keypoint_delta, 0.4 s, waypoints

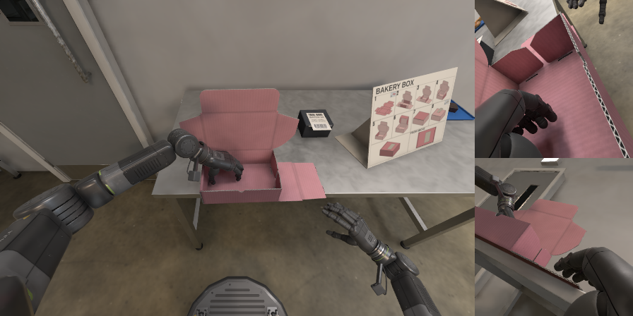R 312 646 257, -67 43 60, -32 -90 29, 96, tips 16 -12 123, 21 106 124, 4 106 125, -13 107 122, -28 103 103. L -42 570 383, 2 100 1, -98 2 -21, 73, tips 15 -3 124, 21 -91 125, 4 -91 125, -13 -91 122, -27 -91 109. Base. Head 0 48. Camera 1398, 0 76 65, 100 0 0

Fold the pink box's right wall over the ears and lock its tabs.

R488523510505499507510499510t500500500i500499500m500501500r500499500l500501500 L500523500504500501495500499t500500500i500500500m500500500r500500500l500499500 B500500500 E499499
